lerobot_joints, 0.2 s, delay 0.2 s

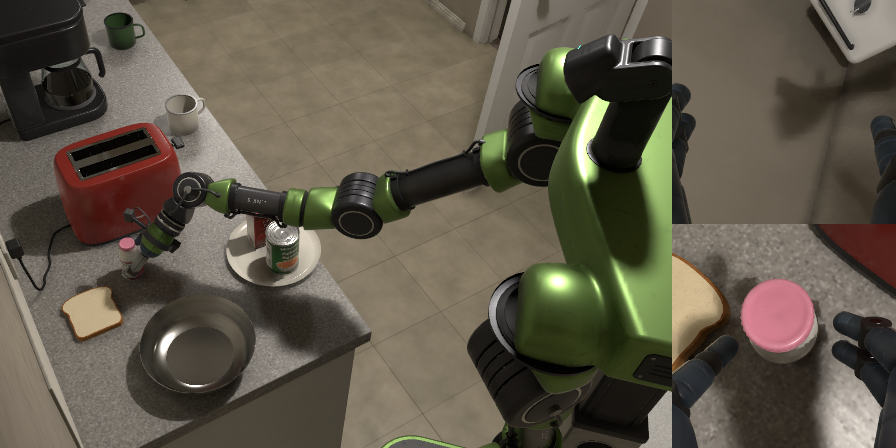R joints -2 45 44 -135 62 -113, 841 -125 969, 57 0 -82, 0 -100 0, 69, tips 0 -43 145, 12 43 147, -12 43 147. L joints 33 -23 128 -28 -111 -35, 282 428 910, 33 34 -88, -94 6 -33, 126, tips 0 75 145, 12 -74 147, -12 -74 147. Torso joints 696. Camera 253 737 2216, 11 -65 -75, -97 -24 6
{"right_j1.pos": -2.2, "right_j2.pos": 44.6, "right_j3.pos": 44.4, "right_j4.pos": -134.7, "right_j5.pos": 61.6, "right_j6.pos": -113.2, "right_grip.pos": 55, "right_thumb_x.pos": 0.0, "right_thumb_y.pos": -42.9, "right_thumb_z.pos": 145.5, "right_index_x.pos": 11.5, "right_index_y.pos": 43.4, "right_index_z.pos": 146.8, "right_middle_x.pos": -11.5, "right_middle_y.pos": 43.4, "right_middle_z.pos": 146.6, "left_j1.pos": 33.3, "left_j2.pos": -22.9, "left_j3.pos": 128.0, "left_j4.pos": -28.3, "left_j5.pos": -110.6, "left_j6.pos": -35.0, "left_grip.pos": 100, "left_thumb_x.pos": 0.0, "left_thumb_y.pos": 75.2, "left_thumb_z.pos": 145.4, "left_index_x.pos": 11.5, "left_index_y.pos": -74.1, "left_index_z.pos": 146.5, "left_middle_x.pos": -11.5, "left_middle_y.pos": -74.1, "left_middle_z.pos": 146.5, "t1.pos": 695.7}

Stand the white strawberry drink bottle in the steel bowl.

{"right_j1.pos": -2.1, "right_j2.pos": 48.0, "right_j3.pos": 35.8, "right_j4.pos": -132.4, "right_j5.pos": 58.1, "right_j6.pos": -117.6, "right_grip.pos": 53, "right_thumb_x.pos": 0.0, "right_thumb_y.pos": -42.1, "right_thumb_z.pos": 145.5, "right_index_x.pos": 11.5, "right_index_y.pos": 42.2, "right_index_z.pos": 146.8, "right_middle_x.pos": -11.5, "right_middle_y.pos": 41.7, "right_middle_z.pos": 146.6, "left_j1.pos": 33.3, "left_j2.pos": -23.0, "left_j3.pos": 128.1, "left_j4.pos": -28.3, "left_j5.pos": -110.6, "left_j6.pos": -35.0, "left_grip.pos": 100, "left_thumb_x.pos": 0.0, "left_thumb_y.pos": 75.2, "left_thumb_z.pos": 145.4, "left_index_x.pos": 11.5, "left_index_y.pos": -74.1, "left_index_z.pos": 146.5, "left_middle_x.pos": -11.5, "left_middle_y.pos": -74.1, "left_middle_z.pos": 146.5, "t1.pos": 695.7}
